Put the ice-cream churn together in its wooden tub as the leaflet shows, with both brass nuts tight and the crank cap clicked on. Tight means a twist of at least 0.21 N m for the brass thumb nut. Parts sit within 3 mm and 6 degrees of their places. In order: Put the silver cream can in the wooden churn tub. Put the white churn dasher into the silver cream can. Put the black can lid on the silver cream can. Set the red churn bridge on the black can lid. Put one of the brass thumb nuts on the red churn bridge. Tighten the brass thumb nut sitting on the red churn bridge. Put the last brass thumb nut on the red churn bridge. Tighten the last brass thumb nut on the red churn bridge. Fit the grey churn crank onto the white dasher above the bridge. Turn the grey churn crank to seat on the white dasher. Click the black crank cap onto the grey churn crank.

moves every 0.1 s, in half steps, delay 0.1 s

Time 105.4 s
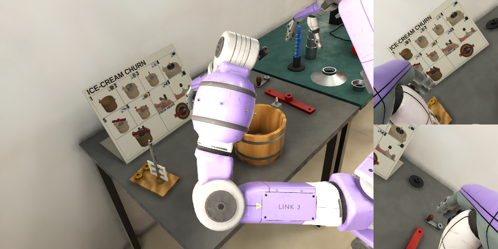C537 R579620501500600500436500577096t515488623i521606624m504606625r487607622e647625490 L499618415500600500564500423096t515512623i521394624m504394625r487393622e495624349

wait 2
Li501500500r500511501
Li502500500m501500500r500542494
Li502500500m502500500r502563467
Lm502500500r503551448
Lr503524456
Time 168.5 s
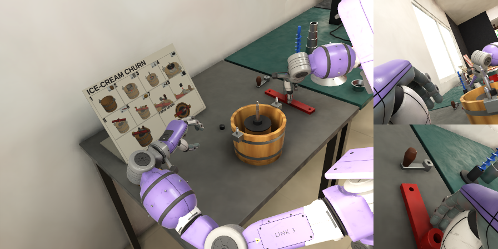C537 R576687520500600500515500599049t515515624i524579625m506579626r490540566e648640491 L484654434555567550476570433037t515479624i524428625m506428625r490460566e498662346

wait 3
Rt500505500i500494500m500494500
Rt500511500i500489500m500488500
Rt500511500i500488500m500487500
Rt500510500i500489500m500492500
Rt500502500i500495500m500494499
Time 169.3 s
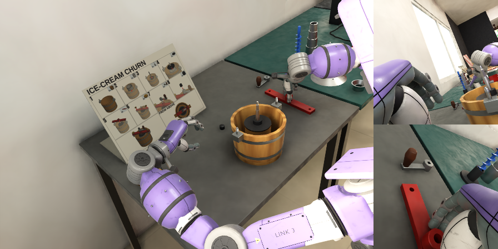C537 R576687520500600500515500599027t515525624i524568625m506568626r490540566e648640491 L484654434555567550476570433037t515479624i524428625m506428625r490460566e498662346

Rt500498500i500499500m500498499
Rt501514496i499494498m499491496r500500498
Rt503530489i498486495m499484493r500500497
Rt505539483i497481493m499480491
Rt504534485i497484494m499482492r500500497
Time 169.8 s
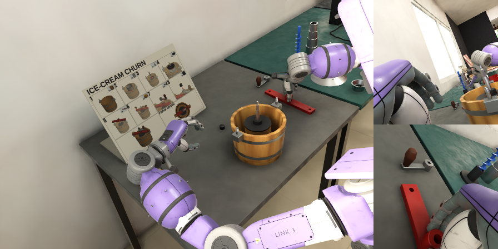C537 R576687520500600500514500599021t515528624i524563625m506565625r490540564e648640491 L484654434555567550476570433037t515479624i524428625m506428625r490460566e498662346

Rt503527490i498487496m500485494r500500497
Rt502524492i498488496m500487495
Rt502521493i498489497m500488496r500500497
Rt501519494i498491497m500489496
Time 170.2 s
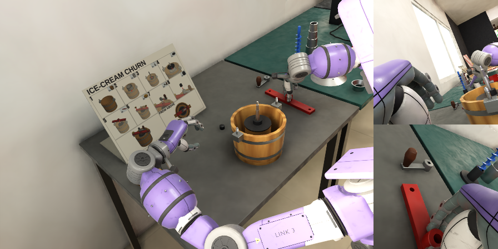C537 R576687520500600500514500599021t515528624i524563625m506565625r490540560e648640491 L484654434555567550476570433037t515479624i524428625m506428625r490460566e498662346

Rt501516495i498492497m500490496r500501497
Rt501515496i499493498m500491497r500501497
Rt501514496
R500496500t501515496r500501498
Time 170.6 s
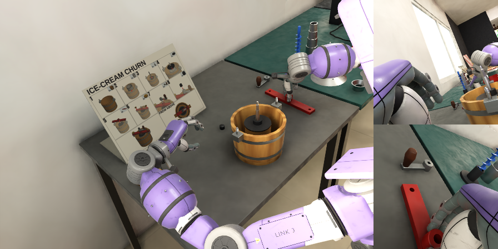C537 R576687520500600500515500599022t515528624i524563625m506565625r490541557e648640491 L484654434555567550476570433037t515479624i524428625m506428625r490460566e498662346

R500492500t501516496i499492498
R500486500t501517495m500490496r500502499
R501478499t501520494i498491497m500489496r500501500
R501474499t502522492i498490496m500488495
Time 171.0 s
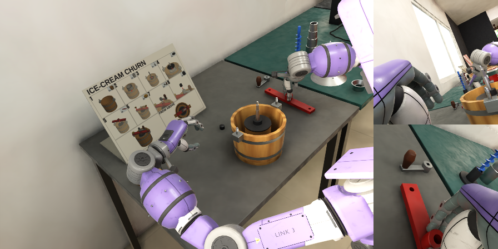C537 R576685520500600500514500599022t515528624i524563625m506565626r490543555e648639491 L484654434555567550476570433037t515479624i524428625m506428625r490460566e498662346

R500470500t502524492i498489496m500487495
R500470500
R501470501
R503474500
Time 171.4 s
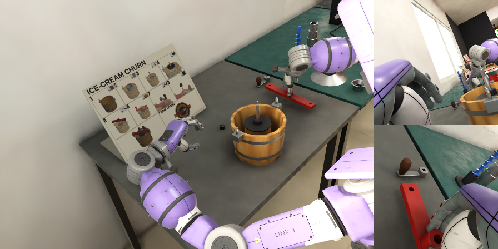C537 R576678521500600500514500599021t515528624i524563625m506565626r490543556e648636491 L484654434555567550476570433037t515479624i524428625m506428625r490460566e498662346

R501480499
R499486499t502522493i498490497m500488495
hold
Rt502521493
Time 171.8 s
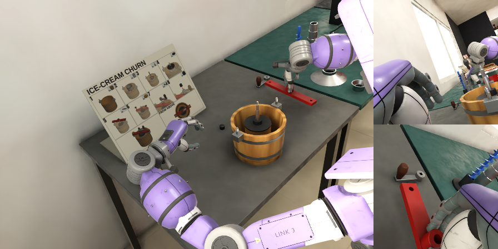C537 R576676520500600500515500599021t515528624i524563625m507565626r490543556e648635491 L484654434555567550476570433037t515479624i524428625m506428625r490460566e498662346

Ri498491497
Rt502520493
R497492497500496500500m499489495
R495482493500490500500
R491468486500484500500
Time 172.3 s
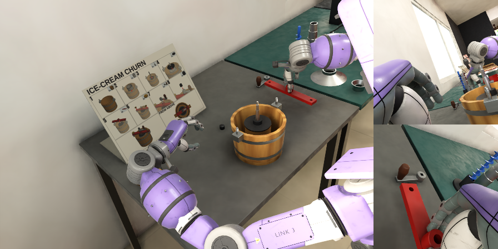C537 R575675520500600500511500599021t515528624i524563625m506565626r490543556e648634491 L484654434555567550476570433037t515479624i524428625m506428625r490460566e498662346

R488458481500478500500t502522493i498490497m500488495
R485450478500474500500
R483450477500472500500
R483446477500472500500
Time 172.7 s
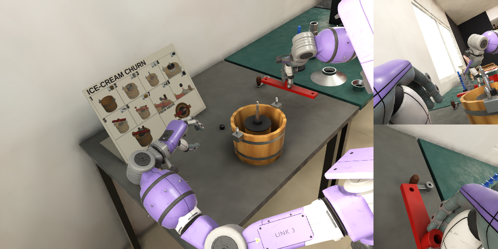C537 R572664515500600500490500600021t515528624i523563625m507565625r490543556e649631491 L484654434555567550476570433037t515479624i524428625m506428625r490460566e498662346

R485448475500472500500
R486448477500472500500
R485448478500472500500
R482448478499472501500e500476497
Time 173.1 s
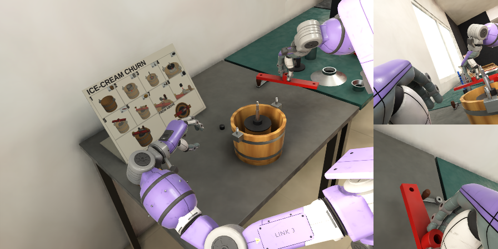C537 R569654510500600500472500596021t515528624i523563625m507565625r490543556e649626490 L484654434555567550476570433037t515479624i524428625m506428625r490460566e498662346

R481450477499472501500e497472497
R480454474500472500500
R482458470500472500500
R479466467500474500500
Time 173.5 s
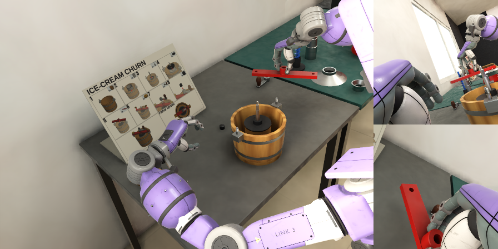C537 R565645505500600500453500588021t515528624i523563625m507565625r490543556e648622489 L484654434555567550476570433037t515479624i524428625m506428625r490460566e498662346

R474470463500472500500
R471478457501472499500
R471484455501472499500
R470488453500472500500
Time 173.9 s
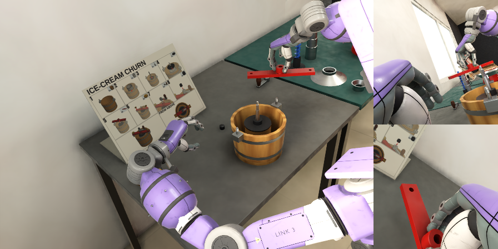C537 R559640496501600501436500577021t515528624i523563625m507565625r490543556e644620489 L484654434555567550476570433037t515479624i524427625m506428625r490460566e498662346

R468490452500472500500
R468492452500472500500
R470490453501472501500
R471490452501472501500
